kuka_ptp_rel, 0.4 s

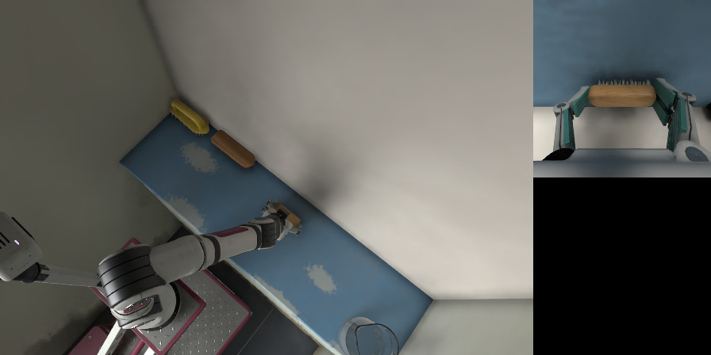R joints 29 12 5 125 33 20 -53, 706 -157 23, 48 0 -88, 0 100 0, 94. Torso joints 455. Camera 461 -261 1151, 26 20 -95, 64 -77 1

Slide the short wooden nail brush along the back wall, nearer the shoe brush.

PTP_REL {A1 -12.45, A2 1.16, A3 -3.64, A4 -1.31, A5 -7.86, A6 -2.67, A7 15.59}
GRIP(84.3)
